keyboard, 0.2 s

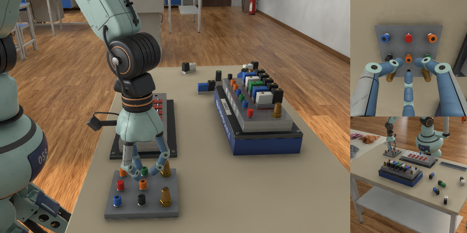R -78 404 564, 0 100 0, 48 0 88, 26, tips 0 -21 147, 18 11 147, -18 10 146. Base. Camera 1294, -1 44 90, 100 2 0

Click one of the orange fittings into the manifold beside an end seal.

> f18
